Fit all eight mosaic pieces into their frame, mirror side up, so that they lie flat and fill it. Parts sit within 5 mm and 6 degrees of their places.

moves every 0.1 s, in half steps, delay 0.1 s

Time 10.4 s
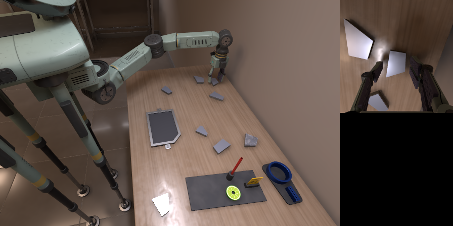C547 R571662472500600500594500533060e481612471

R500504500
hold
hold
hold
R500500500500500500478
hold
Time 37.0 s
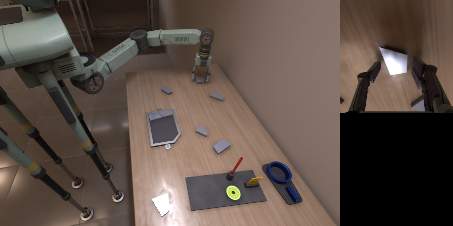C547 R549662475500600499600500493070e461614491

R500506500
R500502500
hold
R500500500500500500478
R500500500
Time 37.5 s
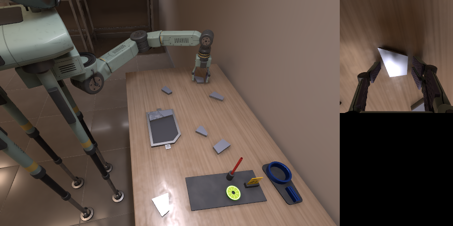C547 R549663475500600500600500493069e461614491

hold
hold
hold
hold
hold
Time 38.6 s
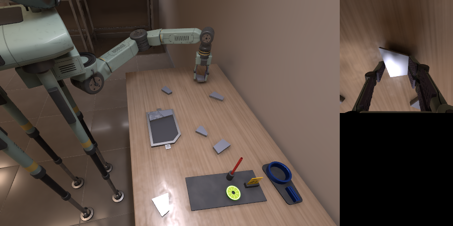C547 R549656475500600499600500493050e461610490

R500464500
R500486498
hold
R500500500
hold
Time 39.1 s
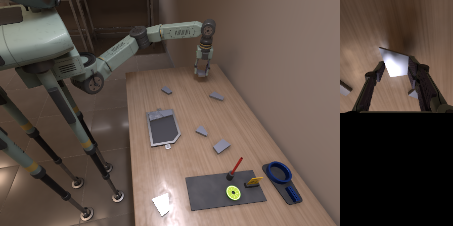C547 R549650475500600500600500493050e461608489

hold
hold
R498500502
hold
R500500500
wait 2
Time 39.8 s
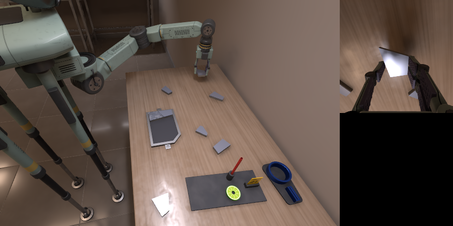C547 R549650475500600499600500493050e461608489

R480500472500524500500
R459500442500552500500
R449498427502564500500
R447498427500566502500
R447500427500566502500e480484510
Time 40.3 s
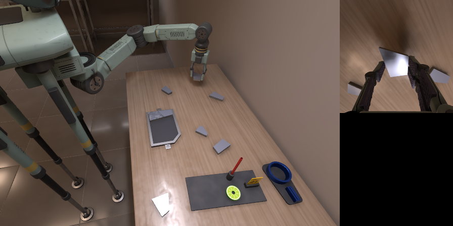C547 R539650462501600501588500453050e456608493

R449500427498566502500e484482506
R449498427500566502500e490498506
R447500425498568502500e494508506
R449500427498566502500e500508502
R447500425500566502500
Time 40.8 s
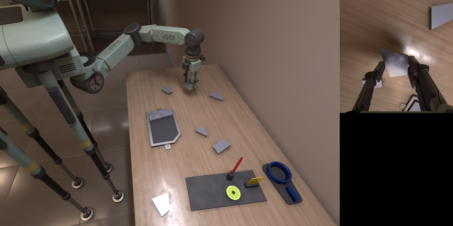C547 R526650442500600500545500411050e454606494

R449500427500566500500
R449500425500568500500e504480492
R449498427500566502500e506474488
R447498425500566502500
R449500427498566502500
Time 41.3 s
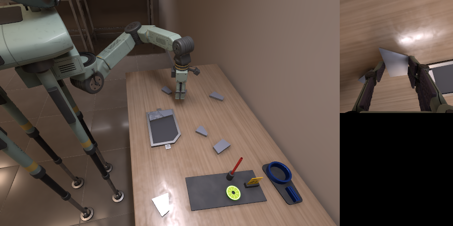C547 R511650420500600501480501402050e457604491

R449500427498566502500
R447500425498566500500
R449500427500564500500
R451500427500564502500
R451500427500564502500
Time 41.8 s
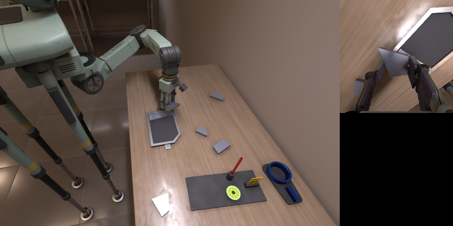C547 R499650402500600500432500427050e466605484

R449502427498566500500
R449508429498566500500
R457522439500560500500e532496460
R467532452500550500500e522492468
R482522474498530502500e512500484
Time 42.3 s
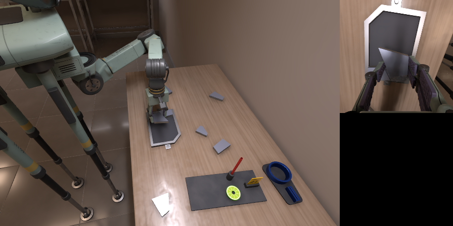C547 R487654385500600501403501475050e475605473

R494508492e504502496
hold
hold
R500506502
R500514502500500498500
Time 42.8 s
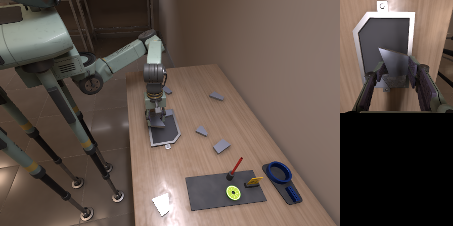C547 R486656384499600500402499480050e476606473

R500518502
R500520500
R500518500
R500514500
R498508502
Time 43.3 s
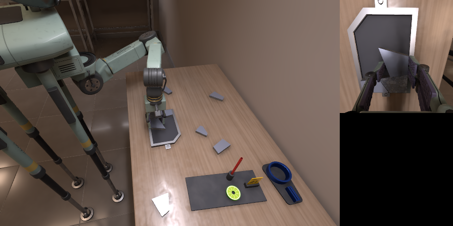C547 R486661384500600500402500480050e476608474

R496504502
R496502502
R498504500
hold
hold
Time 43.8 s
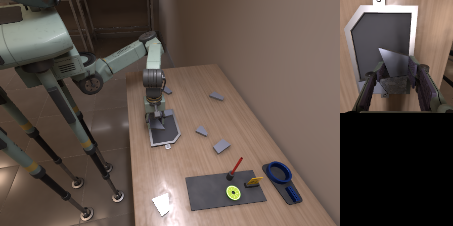C547 R485661384500600500402500480050e476608474

R500504500500500500510
R500504500500500500507
hold
hold
R500494500500500498500
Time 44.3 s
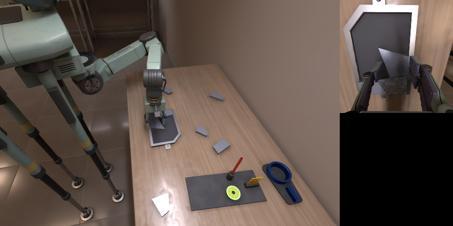C547 R485661384500600500402500480058e476608474

R500460496498496492500
R500428484492492486500
R499438450486488480500
R503470414482486476527
R503490394476486474500
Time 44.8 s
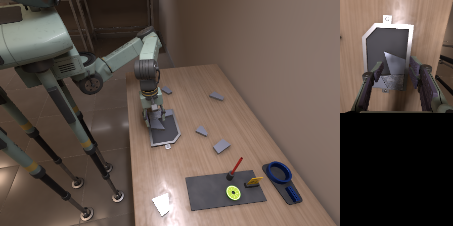C547 R486650375514599492405511471058e476600469

R501498394472486476500e527488444
R501498396470486480500e527496446
R501498396468488482500e525498446
R501498398466490484500
R501496402464490486500
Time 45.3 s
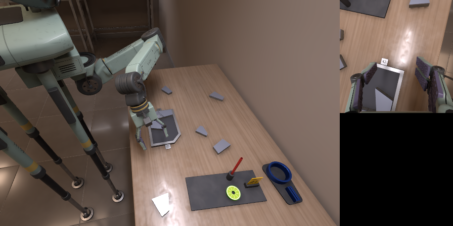C547 R486649347534589470412518456085e483597454

R501498404462490488500
R501498404464492490500
R499498400470492498500
R499498396478492506500
R499500402482494510500
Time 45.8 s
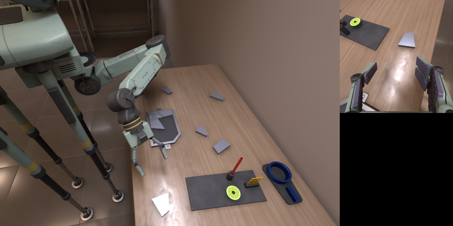C547 R487649318540577450417507444085e489600437

R499500418486494508500
R499500452492496506500
hold
hold
hold
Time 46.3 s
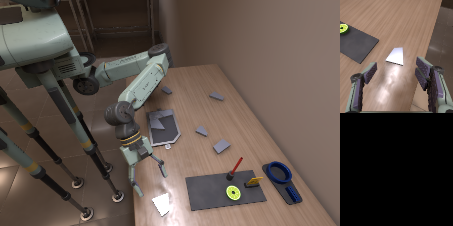C547 R487648310539576447419501442085e491602428

R508508494510500508492
R514514486522500516500
R516516482528500520500
R516516484528500520500
R516516486528500520500
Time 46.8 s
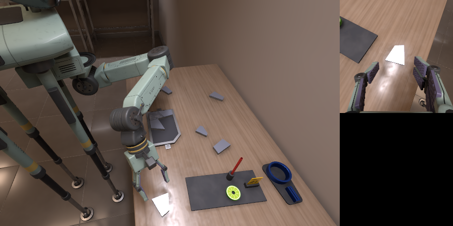C547 R490652306526590464418501442077e491602418

R516514486528500520500
R516516484528500520500
R514516484526500520500
R512518486526500520500
R510522490526500518500
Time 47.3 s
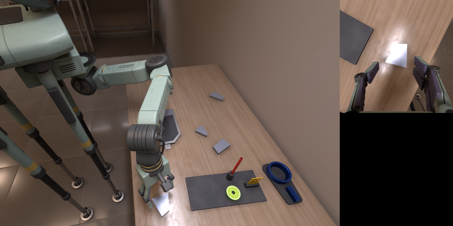C547 R494656303510599486418500442077e490604401

R506526494524500516500
R504528498520500514500
R502522500
R500516500
R500510500
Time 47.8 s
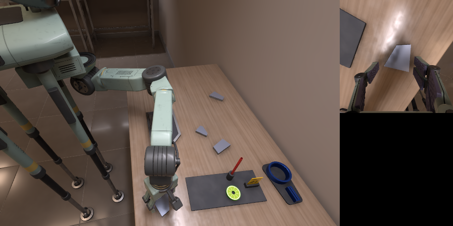C547 R495662302500600500418500443077e488608392

R500506500500500500500
hold
R500500500500500500478
hold
hold
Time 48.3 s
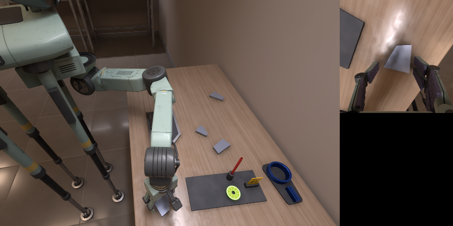C547 R495663302500600500418500443071e488608392

hold
hold
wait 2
R500496500
R500490500
R500474498
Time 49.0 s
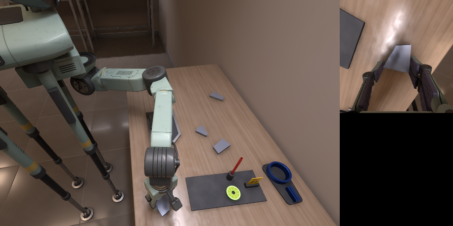C547 R495662302500600500418500443057e488608392

R500458500
R500444500
R500444500
R498462500
hold
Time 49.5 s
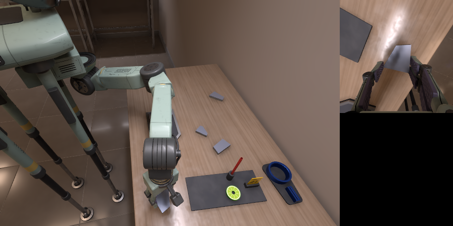C547 R495650302500600499418500443057e486602391

hold
R502500500
R502500506500504500500
R506500538500524500500
R513500574500544500500
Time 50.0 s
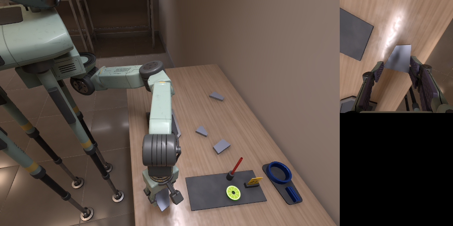C547 R495650305500600500414500448057e487602394

R517498596500556500500
R515498598502560500500
R515500602502564500500
R515500602502562500500
R517500602500562502500e509524594
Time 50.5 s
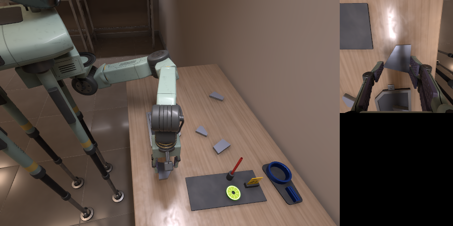C547 R499650331501600500400501500057e492604420

R517500602502564502500
R515500600502562500500e491504594
R515500600502560500500e481490596
R515498602502560502500e479502594
R517500602502562502500e473500592
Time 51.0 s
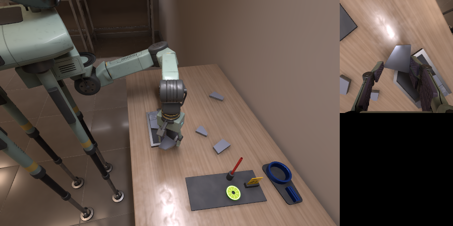C547 R503650358501600500416501555057e489606446

R517504600502562502500e467494590
R515506596502560500500e467508584
R513520584502554500500e471518572
R509532560500544502500e473504552
R504526532500526502500e480492530
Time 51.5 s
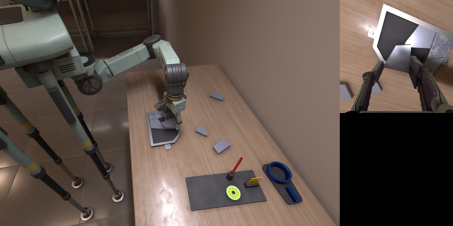C547 R507655382500600499456500590057e481608466

hold
hold
R502498500502500500500
hold
R500500500
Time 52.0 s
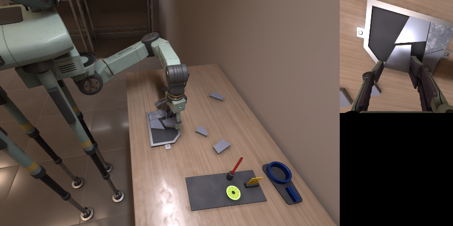C547 R507655382500600500458500591057e480607467

R500506500
R500514500
R500518500
R500518500
R500518500
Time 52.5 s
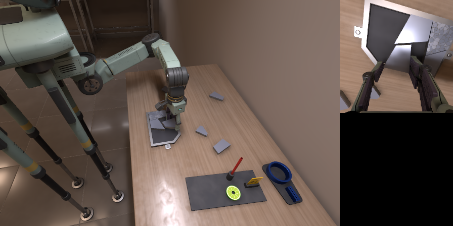C547 R507659382500600500458500591057e480608468

R500516500
R502510496500498500500
R504502492
R502502492
hold
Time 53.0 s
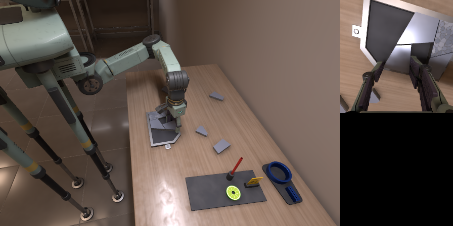C547 R507661381500600500457500590057e481609467

R500502500
hold
hold
R500500500500500500507
hold
hold
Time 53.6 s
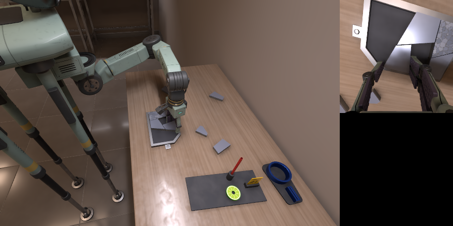C547 R507661381500600500457500590061e481609467

hold
R500490500498492498500
R500470500496478494500
R502460500494464490500
R502466498492450486500
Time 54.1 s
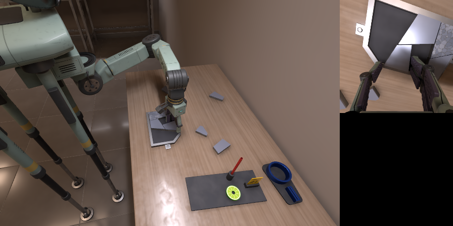C547 R507656381504600498444504583064e479606468

R504474498488442484504
R506478500486440484500
R510480500484440486500
R514484500482440488500
R520488500480440488500
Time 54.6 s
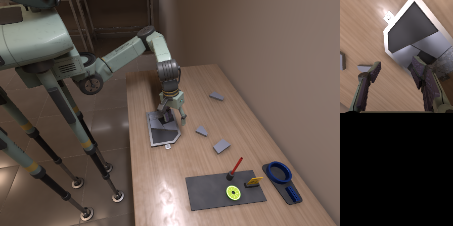C547 R509651381519598493413520545068e474599472

R522492500478442486500
R524496500476444488500e488498514
R524496498474442488500e490502514
R524498500472442488500
R522498500472444488500
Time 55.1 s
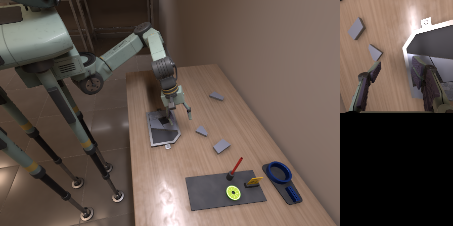C547 R515649380535593487407534489068e470598476

R524496500470446490500
R524498500466446490500
R524498500464448492500
R522498500464450492500
R522498500464450492500
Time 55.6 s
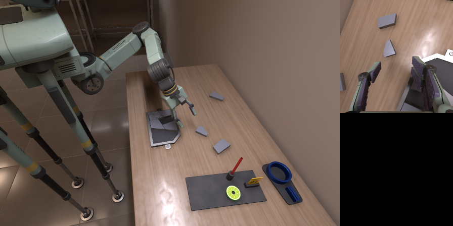C547 R521648380551584482429529436068e468600480

R524498498460452492500
R518498500468462494500
R508498500484482496500
hold
hold
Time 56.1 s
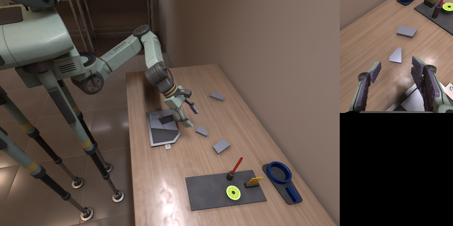C547 R526648380561576479454513412068e468603481

hold
R514508498506500516491
R526516494512500530500
R532518492514500536500
R528518492512500538500
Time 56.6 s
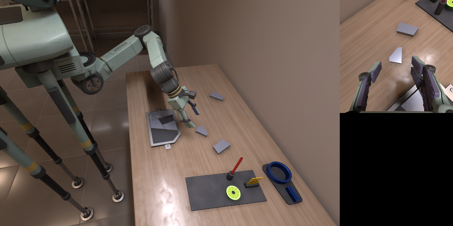C547 R529650379550585484452512413060e473602475

R528516492512500538500
R528518492512500536500
R528518492512500536500
R528522494512500536500
R520528496512500534500
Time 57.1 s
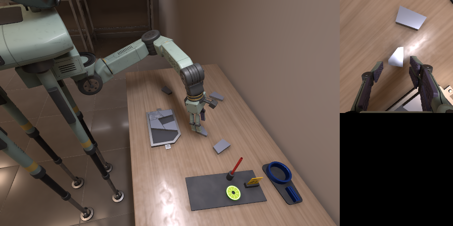C547 R537656377514599495449503414059e484604458

R512532498510500528500
R506528500506500518500
R502520500
R500514500
hold
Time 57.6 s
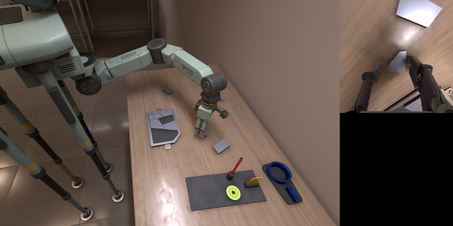C547 R539662377499600500448500414059e488608451

R500502500
hold
R500500500500500500478
hold
hold
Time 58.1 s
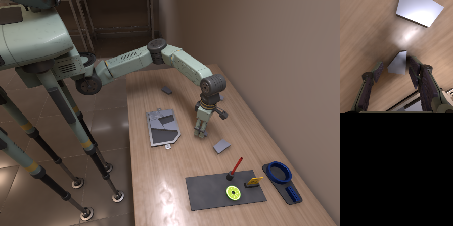C547 R539662377500600500448500414053e488608451

hold
hold
hold
R500498500
R500496500
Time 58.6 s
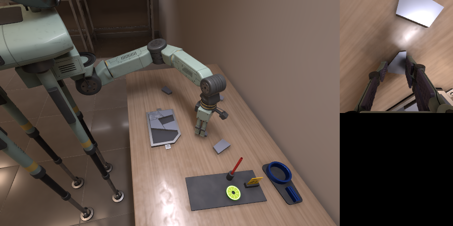C547 R539662377500600500448500414040e488608451

R500484500
R500466500
R500450500
R500444500
R500452500
